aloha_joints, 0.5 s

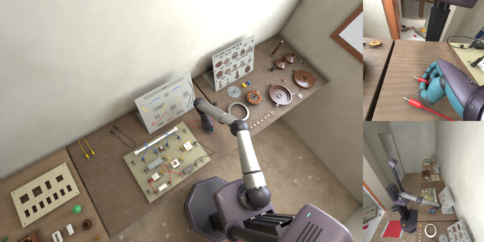R joints 9 89 39 41 -49 105 -143, 569 -46 -2, -7 -45 -89, -99 16 0, 1, tips 18 34 106, 18 57 108, 7 44 67, -10 41 60, -21 40 54. Torso joints 724. Base. Camera 162 458 1323, 35 -21 -91, -32 -94 9
[0.162, 1.545, 0.681, 0.709, -0.849, 1.838, -2.491, 0.01, 0.018, 0.034, 0.106, 0.018, 0.057, 0.108, 0.007, 0.044, 0.067, -0.010, 0.041, 0.060, -0.021, 0.040, 0.054, 0.724, 0.000, 0.000, 0.000]

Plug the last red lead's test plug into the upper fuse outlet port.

[0.170, 1.512, 0.685, 0.737, -0.839, 1.849, -2.484, 0.00, 0.018, 0.036, 0.105, 0.019, 0.054, 0.106, 0.007, 0.044, 0.068, -0.011, 0.042, 0.060, -0.021, 0.040, 0.055, 0.724, 0.000, 0.000, 0.000]
